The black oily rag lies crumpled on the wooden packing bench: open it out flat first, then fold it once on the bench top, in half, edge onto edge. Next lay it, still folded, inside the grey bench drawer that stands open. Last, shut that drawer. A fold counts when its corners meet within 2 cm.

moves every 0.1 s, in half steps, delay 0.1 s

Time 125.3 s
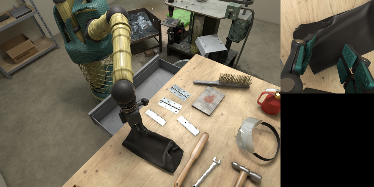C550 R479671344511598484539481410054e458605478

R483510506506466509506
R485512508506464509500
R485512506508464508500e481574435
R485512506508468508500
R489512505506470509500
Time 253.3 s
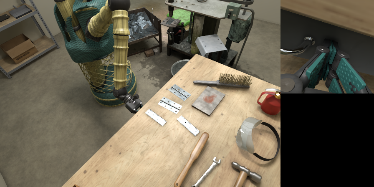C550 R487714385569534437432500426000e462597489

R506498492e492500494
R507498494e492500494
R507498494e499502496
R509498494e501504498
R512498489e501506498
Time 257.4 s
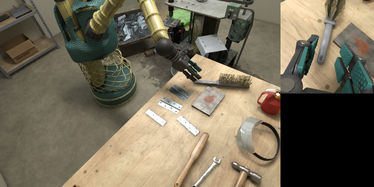C550 R557669420569571485479500402044e479585534

R512506497
hold
hold
R500498502
R502500501500500500497
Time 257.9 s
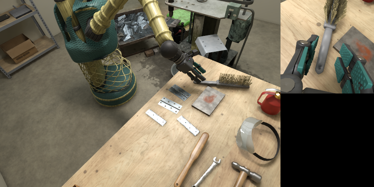C550 R561671419569571485479500402044e481588533

R506510501
R511524502500500500494
R513528501
R513524501
R506512501
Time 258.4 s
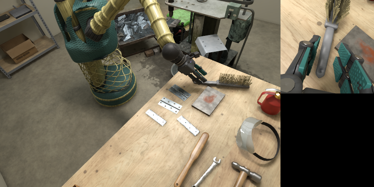C550 R563676419569571485479501402038e483591532

R500502502
hold
hold
hold
R500504500
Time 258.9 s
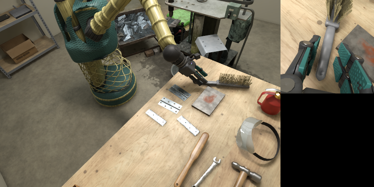C550 R564677420569571485479501402038e483591532

R500508502
R500508502
R499508502
R498508500
R500508500
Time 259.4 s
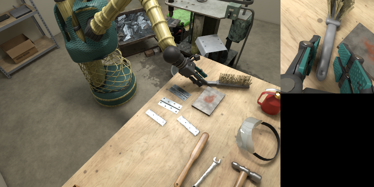C550 R564680420569571485479501402038e484592531

R500506502
R499506502
R500498502
R500498500
hold
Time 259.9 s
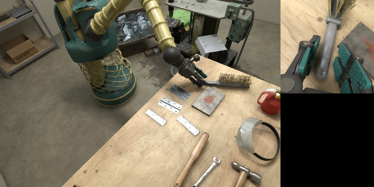C550 R564681419569571485479500402038e484592531

hold
hold
hold
R499496502
R499492502498500500462
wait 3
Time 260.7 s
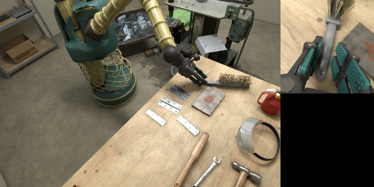C550 R564680420569571485479500402022e484592531

hold
hold
R503492512502502500500
R503486524
R495486538500504500500
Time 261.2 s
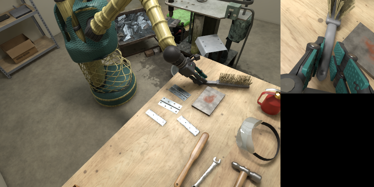C550 R564679422568571485478501402021e484591534

R482490547500510498500
R474492557499514496500
R470494564500514498500
R468496567500514500500
R468496567500514500500
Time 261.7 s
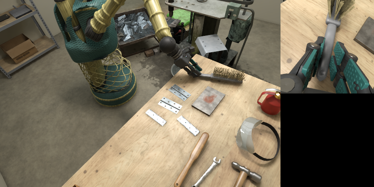C550 R558678437566571476466500406021e482585553

R468496567500514498500
R468496567500516498500
R470498566500516500500
R470498566500514500500
R471498560500512498500
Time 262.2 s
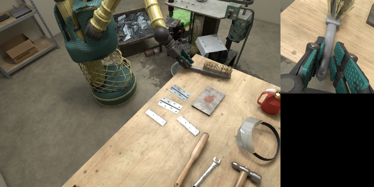C550 R549678455562571467452500412021e479582576

R475496551500512498500
R482500539500508500500
R489504531500504500500
R491506523
R491508516
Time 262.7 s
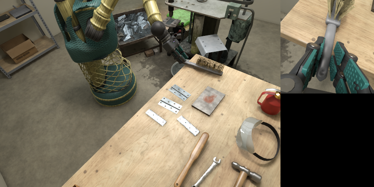C550 R545679465559571463446501416021e476581587

R496504511
R499502504
hold
R498500500
hold
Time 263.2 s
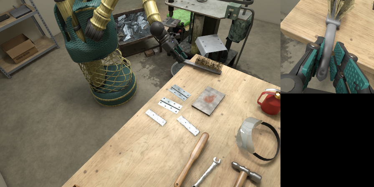C550 R544679467560570462446501416021e476582589

hold
R500502500500500502510
R500504500500500502520
hold
hold
R498500500499500496500
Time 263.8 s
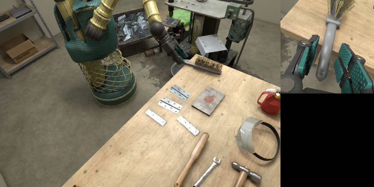C550 R544680467560571462446500416042e477582589

R498502500497500495500
R500504502494500491500
R500502502491500488500e511514514
R498504500490500482500
R498506500487500478500
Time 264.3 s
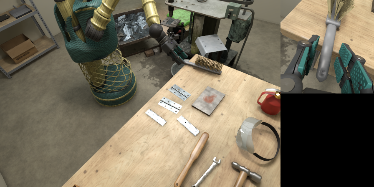C550 R544681467564565459446500416042e478584591

R499508502484500475500
R499508504481500472500e540558530
R496506501481502470500e532548515
R496508499481502470500e532542505
R498508500479500470500e532540495
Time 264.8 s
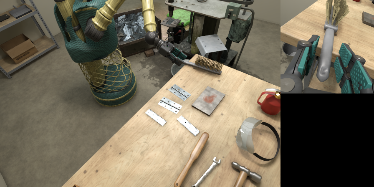C550 R543683467577542451446501416042e487597598

R499508502479500470500e529534485
R497508503481500472500e524524478
R497506503484500475500e519514469
R498506500487500480500e517510469
R498504500490500484500e515512474
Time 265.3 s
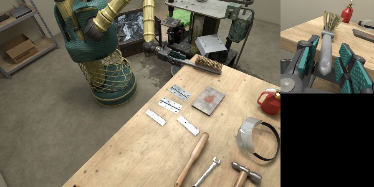C550 R543685468584510446446500416042e495604592

R499504502493500487500
R499502502494500491500
hold
hold
hold
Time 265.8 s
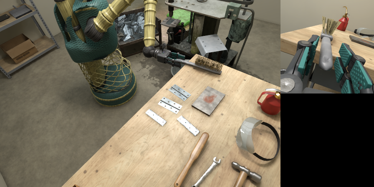C550 R542686468584500446446500416042e497608590

hold
hold
R500500500
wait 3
R504500499497500495488
R505502497494500491460
R503502497496500493460
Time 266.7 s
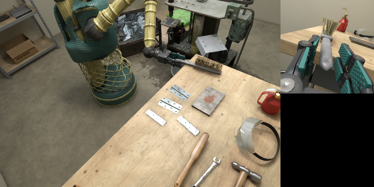C550 R543686467584496446446500416023e499610590

hold
hold
R500496502
R500484502e492488500
R500466500e484476504
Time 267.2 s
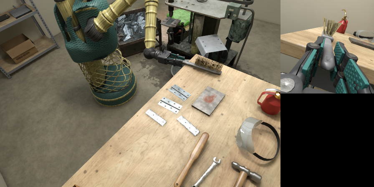C550 R543686467584496446446501416022e498609589

R502446500e478468509
R508436498e473464515
R522432491498504499500e471464517
R536438486500506500500e473468518
R543446484502506501500
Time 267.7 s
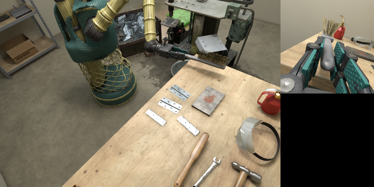C550 R548670465583497444444500417022e491599593

R542452486502506501500
R532464488500506500500
R521476493500504500500
R511488495
hold
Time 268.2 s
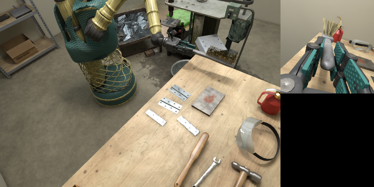C550 R556662462580501440440501420022e487596595

hold
hold
R500498502508500490500
R500498502522500480500
R498498500536500469500e468446452
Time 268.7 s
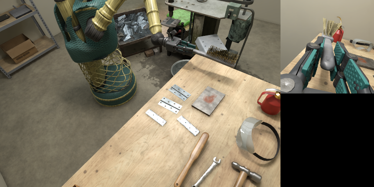C550 R556662462580500440441511420022e486593592

R498498500548500460500
R498498500562498451500
R500498502571498444500e429416387
R500498500578498439500
R500498500584498435500
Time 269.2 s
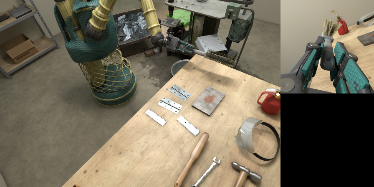C550 R556662462580500440462578449022e469572566

R500498502584498435500e406444341
R500498502582498438500
R500498502580498438500
R500498502580500436500e439494387
R500498502582500436500e474500451
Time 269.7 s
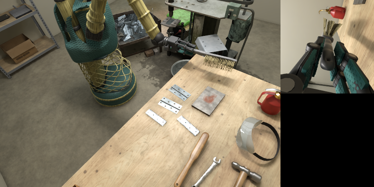C550 R556662462580500440512598517022e449564532

R501498504580498436500e495500489
R500496502578500439500e486502475
R500498500577500441500
R500498498569500445500
R498500499559498452500
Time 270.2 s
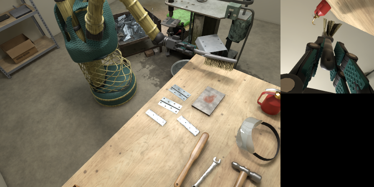C550 R556662462580500440557533575022e437566510

R501498504545498463500
R501496504531500474500
R500496502517500484500
hold
hold
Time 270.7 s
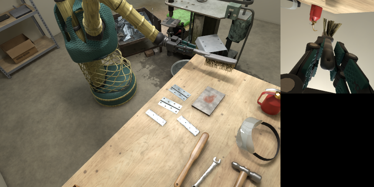C550 R556662462580500440560500580022e429572495

R499496502
R499496502500500498500
hold
R502498500
R513500493500500500500
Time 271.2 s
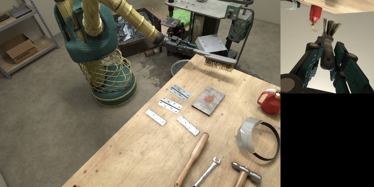C550 R556662462580500440560499580022e429572494

R524504486500500502500
R536508479503502505500
R542512476503502505500
R540512476503502505500
R530514481503502503500
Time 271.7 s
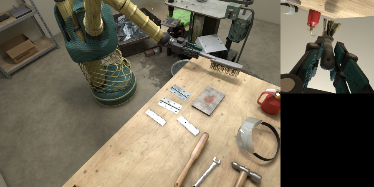C550 R566665456579508439561500579022e436574495

R516516490
R506516499
hold
R499500502500500500500
hold
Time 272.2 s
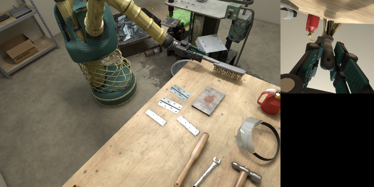C550 R568668455579510439561499579022e439576495

hold
hold
hold
R499500502
R499504502
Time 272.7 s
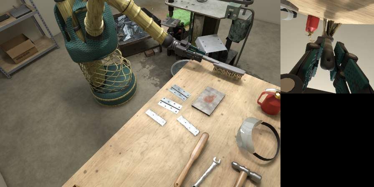C550 R568668455579510439561499579022e439576495

R500506502
R500504500
R500504502
R499504502
R499504502
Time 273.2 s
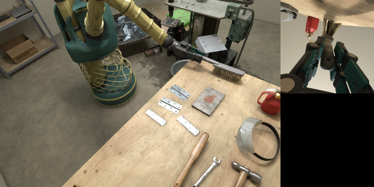C550 R568670455579510439561499579022e440577494

R498504500
R500504500e502506489
R500504502e502506489
R500504502
R499504502
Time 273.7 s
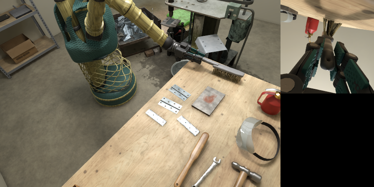C550 R568672455579509439561499579022e441579493

R499496502
hold
hold
R500498500
R500498500
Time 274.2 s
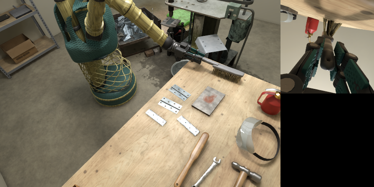C550 R568672455579510439561499579022e441578493

hold
hold
R499498502
R499498502500500500510
R497498503500500500509
R497498503500500500517
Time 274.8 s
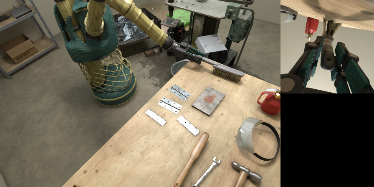C550 R568672455579510439561499579032e440578493

R497500503
R497500503500500500512
R490498509
R481496515500500500509
R469494526
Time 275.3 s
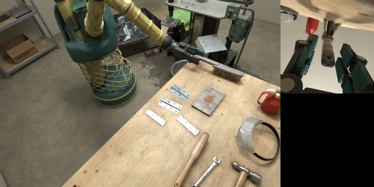C550 R565672457579510439561499579056e439577493

R461492534500500500510
R451490538
R446490541498500500514
R444484542e460474515
R444478544500500500519e463464535
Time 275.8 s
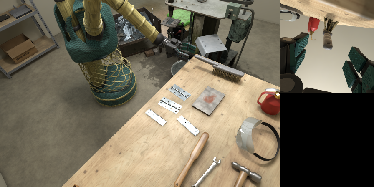C550 R552669467579510439561500579079e430571497

R441470547e460456550
R441462548500500500517e452456550
R448464541e466452574
R456472531500502500507e489450605
R471480525e501460602
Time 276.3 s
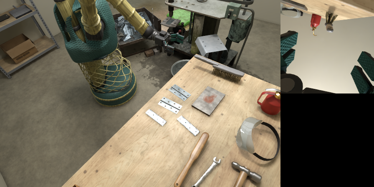C550 R537661478579510440561499579112e421558516

R480484519e502472580
R487492507e502484545
Re502494516
hold
hold
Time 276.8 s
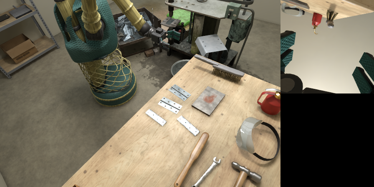C550 R534659481579510439561499579112e422554527

hold
hold
hold
hold
hold
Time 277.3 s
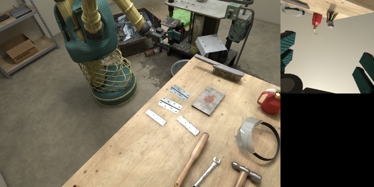C550 R534659481579510439561499579112e422554527

hold
hold
hold
hold
hold
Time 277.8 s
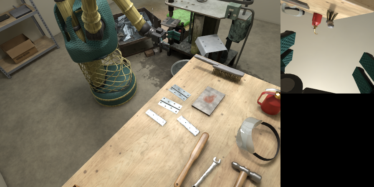C550 R534659481579510439561499579112e422554527

done
